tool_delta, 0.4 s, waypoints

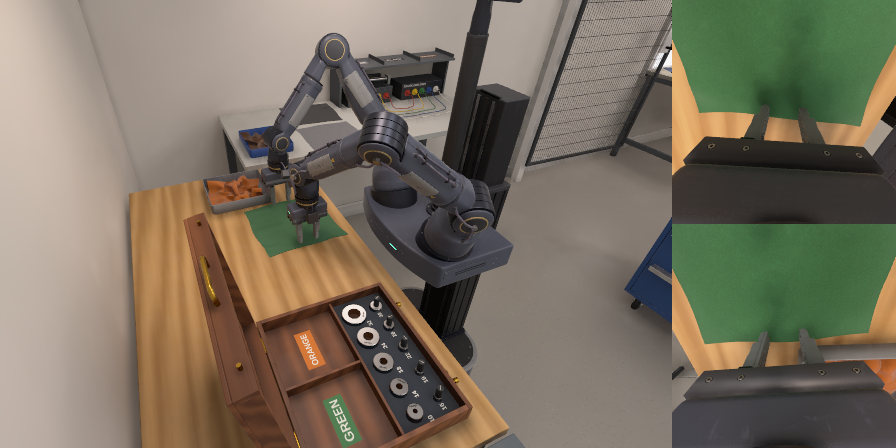R -176 747 1140, 0 100 0, -89 0 -46, 43. L -70 748 938, 0 100 0, 89 0 46, 42. Base. Camera 772, 1 60 80, 100 -2 0

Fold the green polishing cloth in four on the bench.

R502500510499500500501 L499498510500500500499 B500500500
